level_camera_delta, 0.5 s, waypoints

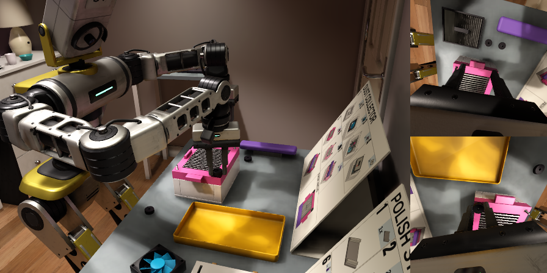R 7 451 760, 0 100 1, -100 0 0, 23. L 19 411 949, 0 100 0, 93 0 -36, 58. Base. Camera 1351, -2 43 90, 100 6 0

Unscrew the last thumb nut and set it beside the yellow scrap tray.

R501500500500409500496 L500500500500501500500 B500500500
